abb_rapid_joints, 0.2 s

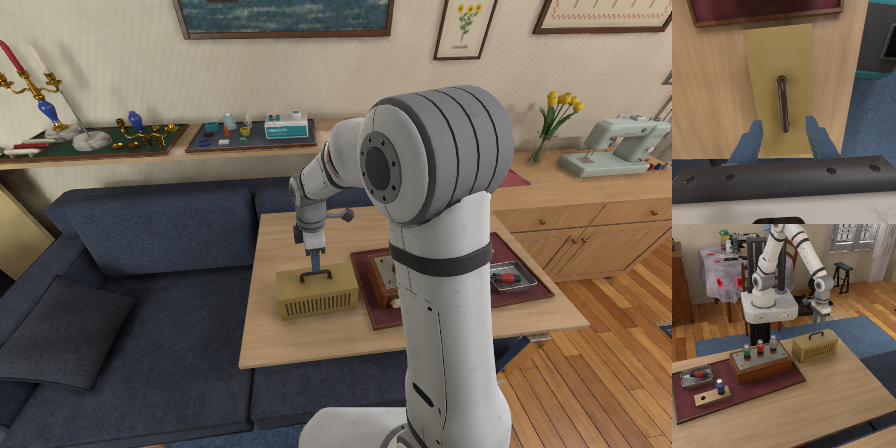R joints -26 20 112 0 49 105, 485 208 202, 0 0 -100, -98 -19 0, 50. Torso joints 522. Base. Head 0 41. Camera 8 150 745, 75 0 -66, 0 -100 0
MoveAbsJ [-26.0,19.6,111.5,0.2,49.1,104.9], vmax, fine, tool0;
g_MoveTo 50.4;
Set_torso [521.8];
Set_base [0.0,0.0,0.0];
Set_head [0.0,41.3];

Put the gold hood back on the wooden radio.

MoveAbsJ [-26.1,20.4,111.9,0.2,47.9,105.0], vmax, fine, tool0;
g_MoveTo 36.4;
